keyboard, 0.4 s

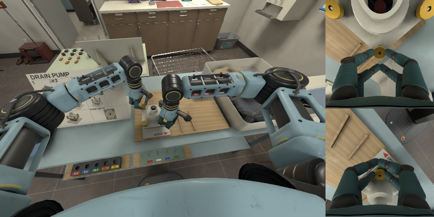R 30 463 250, 0 100 1, -59 1 -81, 0, tips 19 -8 126, 19 2 124, -19 18 131, -19 -17 131. L -119 463 360, 0 100 0, -60 0 -80, 19, tips 19 18 130, 19 -18 131, -19 -5 126, -19 5 126. Base. Head -9 54. Camera 583, 0 82 58, 100 0 0

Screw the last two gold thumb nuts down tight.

R> a12 s5 e39 L> d12 w5 e39 x15
